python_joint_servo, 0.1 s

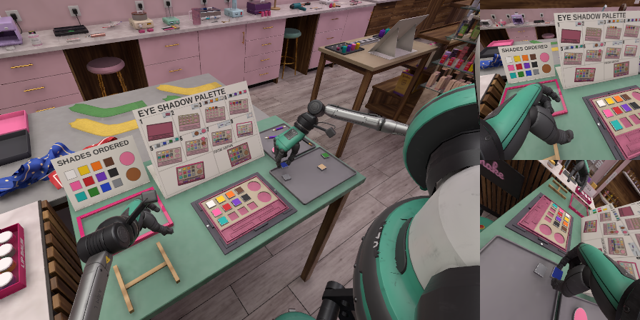R joints -12 60 8 94 94 -69 -66, 383 -409 51, 0 0 -100, 53 85 0, 11, tips 15 29 125, 15 66 126, 6 44 66, -10 41 59, -21 41 54. L joints 65 40 -81 84 -90 34 -156, 539 31 107, -20 -53 -82, -94 35 0, 45, tips 15 -6 124, 15 -87 126, 6 -44 74, -10 -40 66, -22 -39 59. Torso joints 381. Base. Camera 171 262 658, 39 -65 -66, -85 -53 3
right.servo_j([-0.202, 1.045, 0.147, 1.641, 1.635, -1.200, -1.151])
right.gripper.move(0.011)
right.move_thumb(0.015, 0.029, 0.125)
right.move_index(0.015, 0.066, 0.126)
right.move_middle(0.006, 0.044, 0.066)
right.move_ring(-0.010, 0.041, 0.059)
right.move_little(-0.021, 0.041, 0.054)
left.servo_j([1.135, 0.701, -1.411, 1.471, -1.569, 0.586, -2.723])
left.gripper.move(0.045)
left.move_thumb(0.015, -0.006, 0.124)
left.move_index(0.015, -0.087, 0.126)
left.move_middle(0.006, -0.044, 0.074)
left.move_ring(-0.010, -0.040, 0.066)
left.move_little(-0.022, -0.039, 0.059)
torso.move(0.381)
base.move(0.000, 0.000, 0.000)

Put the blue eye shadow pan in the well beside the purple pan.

right.servo_j([-0.164, 1.029, 0.069, 1.740, 1.570, -1.163, -1.043])
right.gripper.move(0.000)
right.move_thumb(0.015, 0.036, 0.123)
right.move_index(0.015, 0.059, 0.124)
right.move_middle(0.006, 0.044, 0.067)
right.move_ring(-0.010, 0.041, 0.060)
right.move_little(-0.021, 0.040, 0.054)
left.move_index(0.015, -0.088, 0.126)
left.move_little(-0.021, -0.039, 0.059)
